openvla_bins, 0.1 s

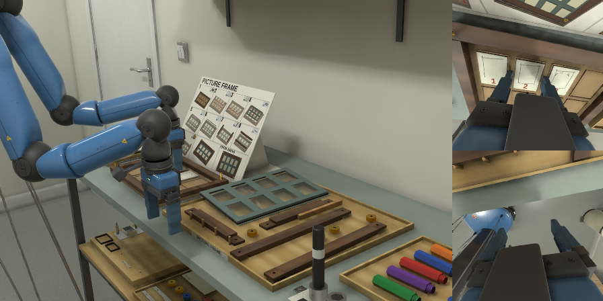R -142 159 1228, 6 95 32, 56 23 -80, 94. L -173 44 1759, 5 95 32, 54 24 -81, 60. Base. Camera 1470, -5 -95 -31

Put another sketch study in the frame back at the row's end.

128 128 128 128 128 128 255 123 119 131 128 126 127 180 128 128 128
